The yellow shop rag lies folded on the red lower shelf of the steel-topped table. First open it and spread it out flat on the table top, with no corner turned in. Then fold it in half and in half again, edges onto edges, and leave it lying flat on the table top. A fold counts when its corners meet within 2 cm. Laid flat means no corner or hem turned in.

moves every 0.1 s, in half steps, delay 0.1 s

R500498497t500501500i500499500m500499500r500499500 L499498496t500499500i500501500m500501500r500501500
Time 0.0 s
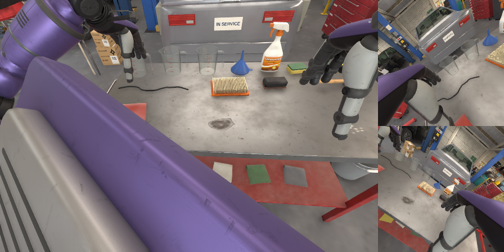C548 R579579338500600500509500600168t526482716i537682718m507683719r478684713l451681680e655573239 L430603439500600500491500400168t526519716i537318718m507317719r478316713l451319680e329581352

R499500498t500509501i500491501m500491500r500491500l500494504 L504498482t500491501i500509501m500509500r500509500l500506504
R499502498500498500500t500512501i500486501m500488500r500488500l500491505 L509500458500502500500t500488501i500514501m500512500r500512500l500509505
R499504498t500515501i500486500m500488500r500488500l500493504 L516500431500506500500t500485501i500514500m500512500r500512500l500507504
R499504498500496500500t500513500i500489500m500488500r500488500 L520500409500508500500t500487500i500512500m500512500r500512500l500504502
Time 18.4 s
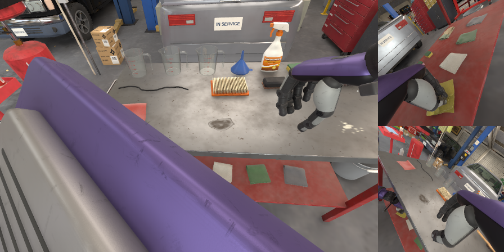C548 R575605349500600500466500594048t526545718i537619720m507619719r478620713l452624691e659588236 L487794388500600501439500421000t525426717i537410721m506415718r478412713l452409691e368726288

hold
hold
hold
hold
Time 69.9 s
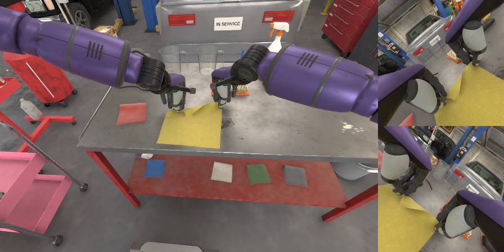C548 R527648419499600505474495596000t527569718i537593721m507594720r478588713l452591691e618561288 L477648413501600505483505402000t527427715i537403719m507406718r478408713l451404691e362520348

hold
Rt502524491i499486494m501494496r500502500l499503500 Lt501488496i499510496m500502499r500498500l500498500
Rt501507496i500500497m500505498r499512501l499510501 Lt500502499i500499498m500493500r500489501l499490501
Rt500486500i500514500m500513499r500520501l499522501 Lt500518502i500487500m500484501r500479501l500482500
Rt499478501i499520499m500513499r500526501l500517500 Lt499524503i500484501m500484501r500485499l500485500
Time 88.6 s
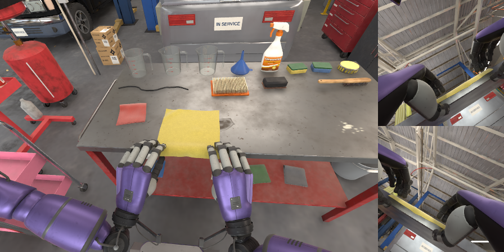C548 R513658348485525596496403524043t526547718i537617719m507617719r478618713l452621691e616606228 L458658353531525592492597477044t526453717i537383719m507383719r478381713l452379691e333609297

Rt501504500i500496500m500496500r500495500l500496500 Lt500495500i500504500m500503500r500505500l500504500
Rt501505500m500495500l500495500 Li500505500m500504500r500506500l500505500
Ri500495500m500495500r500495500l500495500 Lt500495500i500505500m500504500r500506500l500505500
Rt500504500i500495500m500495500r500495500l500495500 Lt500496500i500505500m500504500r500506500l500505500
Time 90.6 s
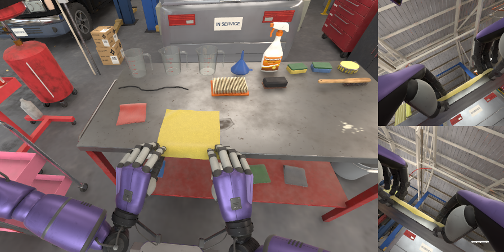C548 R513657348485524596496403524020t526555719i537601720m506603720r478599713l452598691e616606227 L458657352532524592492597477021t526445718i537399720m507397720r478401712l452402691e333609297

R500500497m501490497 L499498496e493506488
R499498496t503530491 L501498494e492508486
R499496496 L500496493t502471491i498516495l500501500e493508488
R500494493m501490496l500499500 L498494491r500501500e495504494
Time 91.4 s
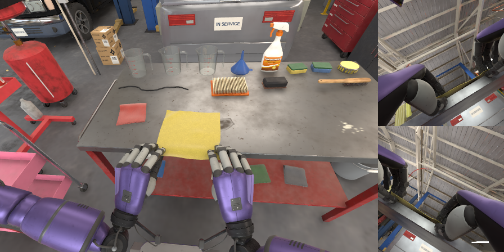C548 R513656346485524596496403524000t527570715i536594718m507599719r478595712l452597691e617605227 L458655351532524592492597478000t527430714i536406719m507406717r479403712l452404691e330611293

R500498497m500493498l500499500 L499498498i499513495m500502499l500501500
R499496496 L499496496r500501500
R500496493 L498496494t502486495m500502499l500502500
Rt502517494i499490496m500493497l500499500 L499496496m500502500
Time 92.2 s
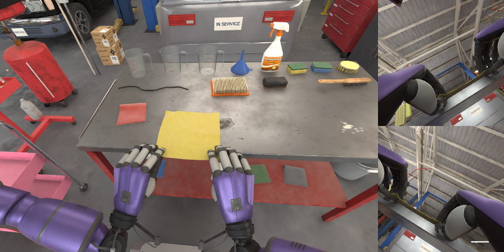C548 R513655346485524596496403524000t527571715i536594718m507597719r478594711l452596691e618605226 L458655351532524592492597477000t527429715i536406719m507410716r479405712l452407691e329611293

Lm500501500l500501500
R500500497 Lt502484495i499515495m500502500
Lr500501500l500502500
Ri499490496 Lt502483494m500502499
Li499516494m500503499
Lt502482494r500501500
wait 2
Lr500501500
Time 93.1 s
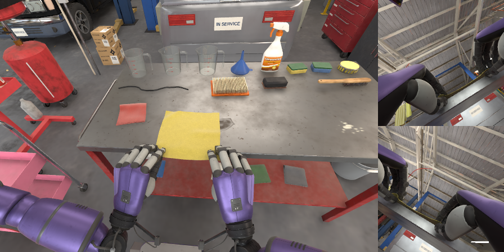C548 R513655346485525596496403524000t527570715i536594718m507597719r478594711l452596691e618604226 L458655351532524592492597477000t527429715i537407720m507411717r479407712l452409691e329611293

R500492500496500501500 L500492500496500501500i498517494m500503499
R501480504488500501500 L501480504488500501500
R503464510480500500500 L501464512480500503500r500501500
R502454516472500499500 L502452516472500506500t501481493e461462531
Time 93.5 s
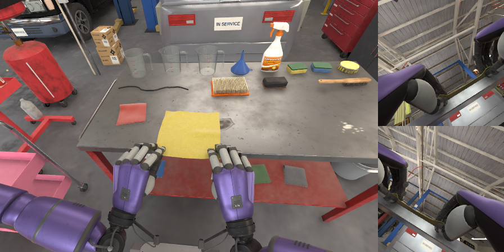C548 R513653346485528595497404528000t527570715i536594718m507596718r478594711l452596691e620603226 L458653351531528591491596473000t527429716i537407720m507411717r479408712l452409691e327610294

R503448520467498502500l500499500 L501448522468500507500m501503499e460454537
R504446529467498502500i499489496 L503448530466502505500e463452537
R505450531468498501500m500498500 L502452533468502504500r500501500e467452537
R504450532468498501500 L500454534468502504500m500503499e474452539
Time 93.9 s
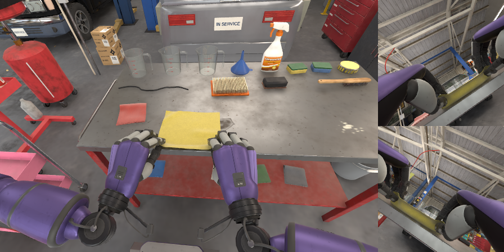C548 R514645352485555582496417555000t527571715i536594719m507592717r478594711l452595691e630593226 L458644357529555578487583446000t527429716i537407720m508411717r479409712l452409691e318601300

R505452534468498501500t502516495 L502456533470500503500e480452540
R503458535471498501500t502517494 L502460536471500504500
R504462536471498501500 L503464538472500506500i498517494r500501500
R506468538471500501500i499487496m500497499l500499500 L502470540472500506500
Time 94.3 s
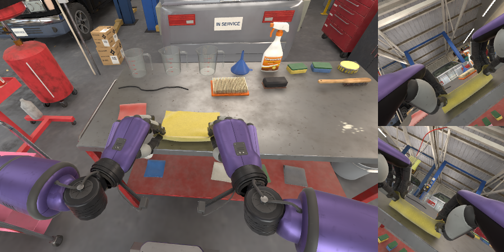C548 R514638359484575565496434575000t527572715i536595719m507592717r478594711l452595691e636583232 L459638364527574561483566427000t527429716i537407720m507412718r479410712l452409691e314592307

R504472542471500501500e505458574 L504474542471500504500e497446547
R503474545470498500500 L503476545471500504500e498440548
R506474548470498500500t502518494 L501476549469500505500r500501500e502438546
R506474545468500501500 L501476549469500505500e506438545
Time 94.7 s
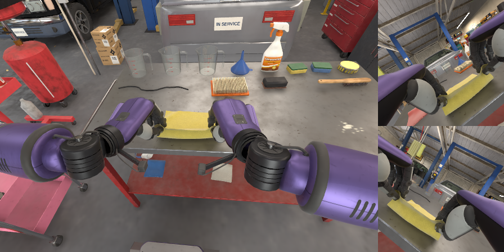C548 R515635367484588544496455589000t527572715i536595719m507591717r478594711l452594691e638573246 L460634372523588541481546413000t527429716i537407721m507412718r479410712l452409691e314581316

R507474547468500501500 L503476548469500505500
R506480552467500499500i499486495m501497499l500499500 L505482554468500507500
R507488560466500500500 L505488561466500505500e521446539
R507498567466500500500 L504500569468500504500e527448537
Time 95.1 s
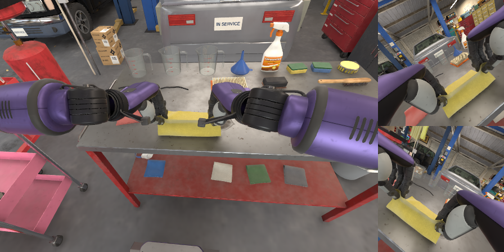C548 R516632377484597519496480598000t527572715i536595720m507591717r478594711l452593691e636563262 L461632381519597516479520404000t527429716i537407721m507412718r479411712l452409691e316569325

R509506573467500499500 L503510575468500504500
R510514574468500501500 L504516576468498504500
R510518577471502501500 L504518576471498504500
R510524574476502501500t502518494e430492584 L503526575475498503500
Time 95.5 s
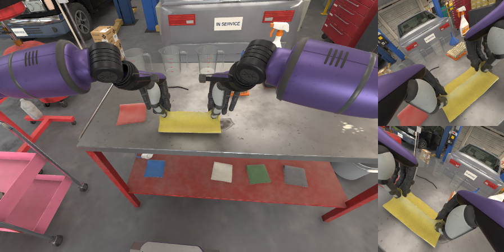C548 R517635388483598493494506600000t527572715i537595720m508591718r478594711l452593691e628555280 L462635393515598490477494403000t527429716i537407721m507412718r479411712l452409691e324558333

R509530570482502499500 L503532572482496503500
R508530558489504498500 L501532559488496501500e562500514
R506524542493504498500i499485494m500496498l500499500 L499526546496496501500
R504512522 L497512527503496500500
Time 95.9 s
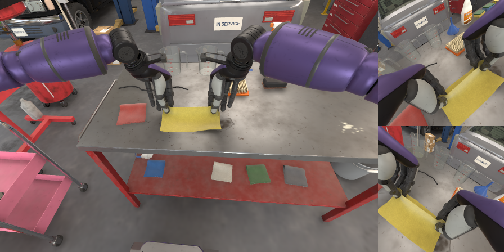C548 R518643403482594470494529596000t527573716i537596720m508592718r478594711l452593691e615554295 L463643408511594467477470407000t527429716i537407721m507412718r479411712l452409691e337555338

R502502506
L496498498
hold
hold
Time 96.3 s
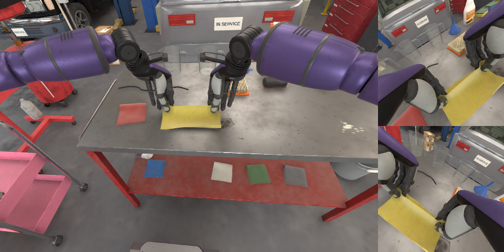C548 R518644406483594471495528596000t527573716i537596720m507592718r478594711l452592691e612554297 L463644410511594468478471407000t527429716i537407721m507412718r479411712l452409691e339555338

hold
hold
hold
hold
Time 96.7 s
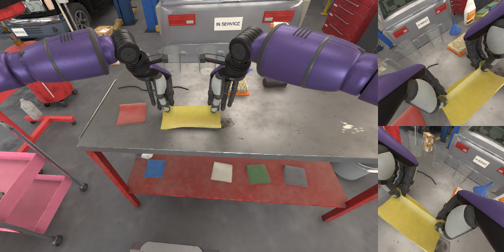C548 R518644406483595473495527596000t527573716i537596720m507592718r478594711l452592691e613554297 L463644410512595470478473406000t527429716i537407721m507412718r479411712l452409691e339555338

hold
hold
hold
hold
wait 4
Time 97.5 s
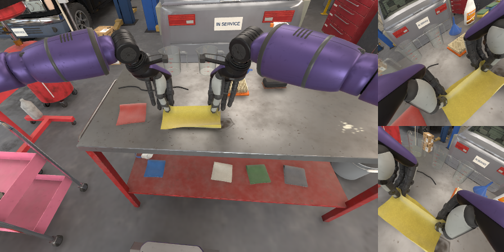C548 R518644406483595473495527596000t527573716i537596720m507592718r478594711l452592691e613554297 L463644410512595470479473406000t527429716i537407721m507412718r479411712l452409691e339555338

hold
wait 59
R499484481 L499490488
R497468465 L498480477
R494458452 L498474467
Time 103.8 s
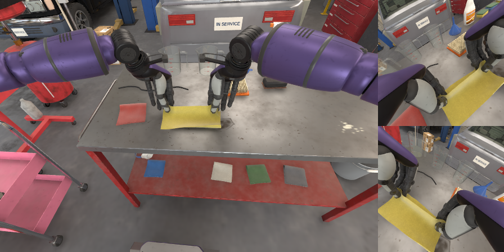C548 R518642404483595473495527596000t527573716i537596720m507591718r478594711l452592691e613554296 L464643409512595470479473406000t527429716i537407721m507412718r479411712l452409691e338555338

R492458446 L498474464
R493466443e506488501 L499478461
R493476440 L499480461
R494480445 L498484464
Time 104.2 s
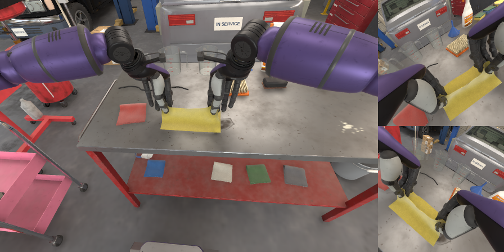C548 R517634392483595475496525597000t527573716i537596720m507591718r478594711l452592691e620551291 L463638402512595471479474406000t527429716i537407721m507412718r479411712l452409691e334554338

R494484452 L499486468
R495492474 L500492480
R498500491
hold
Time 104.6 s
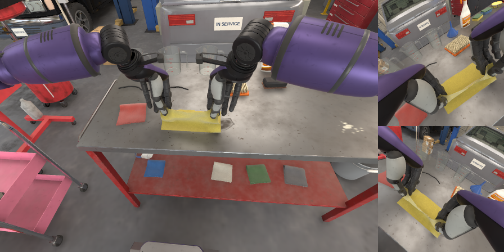C548 R516631384483595475496524597000t527573716i537596720m507591718r478594711l452592691e624550288 L463635396512595471479474406000t527429716i537407721m507412718r479411712l452409691e331554337

hold
hold
hold
R499496496
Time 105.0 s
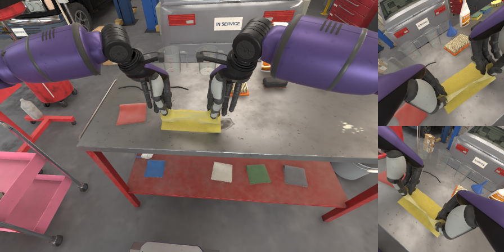C548 R516632384483595473495527596000t527573716i537596720m507591718r478594711l452592691e623550288 L463636396511595470479473406000t527429716i537407721m507412718r479411712l452409691e332554337

R499496496 L500498497
hold
hold
hold
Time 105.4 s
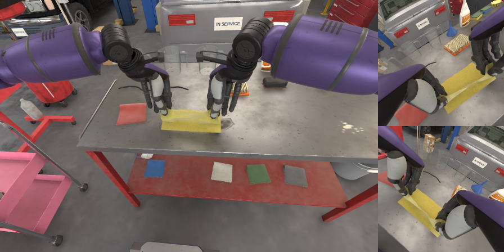C548 R516631384483595473495527596000t527573716i537596720m507591718r478594711l452592691e624550288 L463635396511595470479473406000t527429716i537407721m507412718r479411712l452409691e332554337

hold
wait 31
R500500500 L500500500
R502512513 L503506510e524500505
R506524528 L505512521e529502506
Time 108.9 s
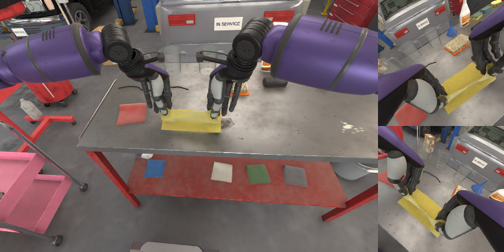C548 R516632385483595473495527596000t527573716i537596720m507591718r478594711l452592691e623550288 L463636397511595470479473406000t527429716i537407721m507412718r479411712l452409691e332554337

R507532537 L504518529e534506505
R508532538500500500500 L503520530
R509528536 L505518526
R507526532 L505518524
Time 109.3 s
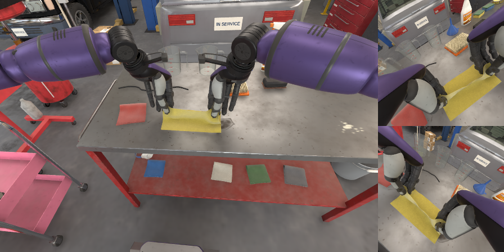C548 R518639393483594470494529595000t527573716i537596720m507591718r478594711l452592691e619552292 L464640404511594468478471407000t527429716i537407721m507412718r479411712l452409691e336554338

R507524530 L503518525
R507524530 L503518525
R506522528 L503518520
R505518524e471508521 L501516519
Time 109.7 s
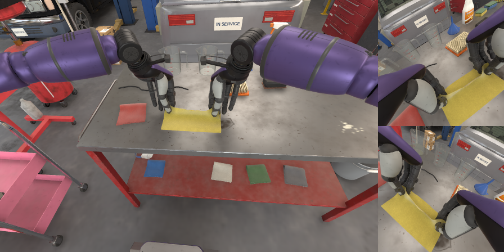C548 R519644400483594470494529595000t527573716i537596720m507591718r478594711l452592691e615555294 L465644409511594468478471407000t527429716i537407721m507412718r479411712l452409691e341555339

R505508514 L500508510
hold
hold
hold
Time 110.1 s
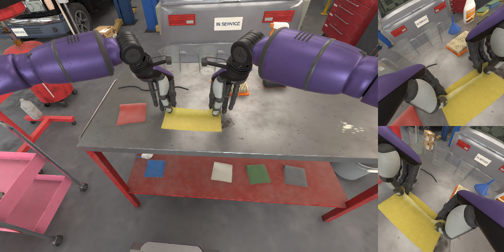C548 R520647403483594471495528596000t527573716i537596720m507591718r478594711l452592691e614555296 L466647412511594469478472407000t527429716i537407721m507412718r479411712l452409691e342557338

hold
R499500498 L499500498
L500500500
L499500498
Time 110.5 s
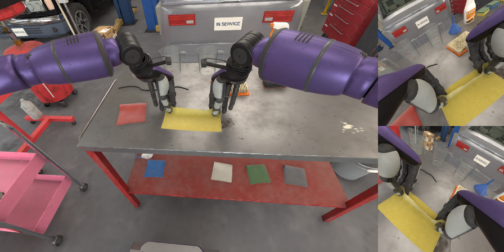C548 R519647403483595472495527596000t527573716i537596720m507591718r478594711l452592691e614555295 L466647412511595470479473406000t527429716i537407721m507412718r479411712l452409691e342557338

L499498498
L499498498
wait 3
Ri499485495l500501500 Lt502482494l500499500
Rt501507497i499493497m500503500r500506501l499507501 Lt501491497i499507496m500496500r499493501l499493500
Rt500490500i499508499m500514501r500514501l499517501 Lt500508500i500492499m500485501r500489500l499488500
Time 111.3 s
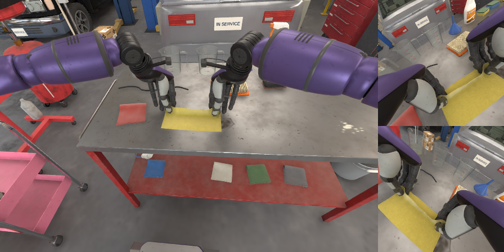C548 R519647403483595472495527596000t527573716i537596720m507591718r478594711l452592691e614555295 L466647412511595470479473406000t527429716i537407721m507412718r479411712l452408691e342557338

Rt499479502i499519501m500520501l500521500 Lt499519502i500483501m500486500r500481501l500483500
Rt500477503i500516500m500517501r500513501l501515499 Lt499522503i500483501m500484501r500488500l500488500
Rt499486502i500510500l501509499 Lt499514502i500487499m500488501r500487501l501488500
Ri500501499 Lt500504500i500496498l500492500
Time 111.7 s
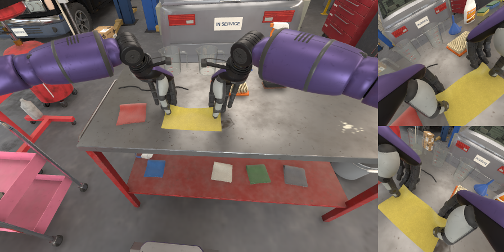C548 R520647403483595472495527596033t526553717i537612720m507611719r478610713l452614691e614555295 L465647412511595470479473406029t526447718i537390721m507394718r478393712l451391691e342557338

Ri500499500 Li500499499r500495500
hold
Rt500501500
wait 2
R500498500
R500494507 L502494506
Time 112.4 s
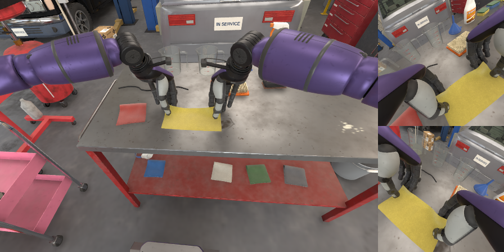C548 R519647403483595472495527596034t526552718i537612720m507612719r478613713l452616691e614555295 L465647412511595470479473406034t526448717i537388719m507388719r478387713l451384691e342557338

R502488516 L505490516
R502488526 L507488527
R504490532 L505486531
R504486532504496499500 L498482531506504501500
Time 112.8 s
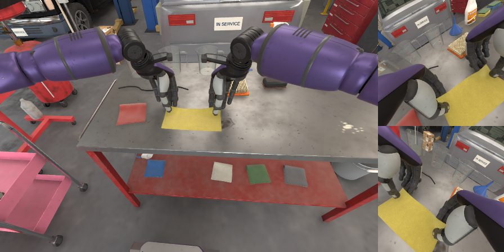C548 R520645407483594472495528596034t526552718i537612720m507612719r478613713l452616691e612554297 L466646416511594469478472406034t526448717i537388719m507388719r478387713l451384691e345556339

R505476524509490498500 L487474527510508500500e515486507
R504466502514484495500 L469462508516514501500e480484503
R504458485520478493500 L451450494518518501500e449484498
R504456475521474495500 L444446484518520501500e435486493
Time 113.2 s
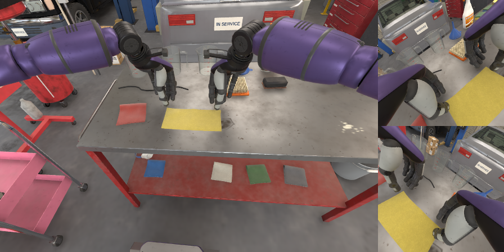C548 R522640412488596476486522596034t526552718i537612720m507613719r478613713l452616691e611552299 L462640422507597475471479407034t526448717i537388719m507388719r478387713l451384691e343552340

R505458474519472496500 L441448484517522503500e440486492
R507460475516472495500 L443452487515524504500e444482492
R508462477515472497500 L443452490512524503500
R505462476513474498500 L444454489511524504500
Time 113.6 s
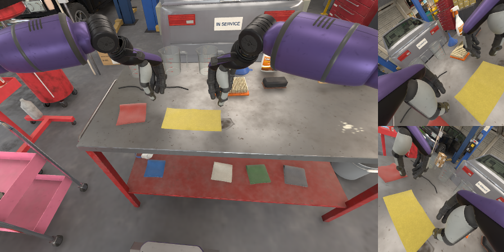C548 R523631409497600491466508594034t526552718i537612720m507613719r478613713l452616691e620549292 L450628421503600491456493411034t526448717i537388719m507388719r478387713l451384691e324547338

R506466478510476497500 L449458488510520503500
R504474482506482498500 L462468488507516502500
R504484489504488499500 L472480493502510503500
R502492493 L486492495
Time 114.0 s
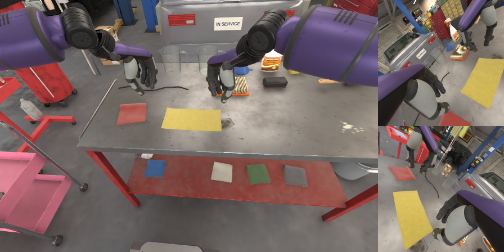C548 R524625405500600500451500587034t526552718i537612720m507613719r478613713l452616691e626546287 L440620419501600501444501417034t526448717i537388719m507388719r478387713l451384691e310543333

L496498495496502501500
hold
hold
hold
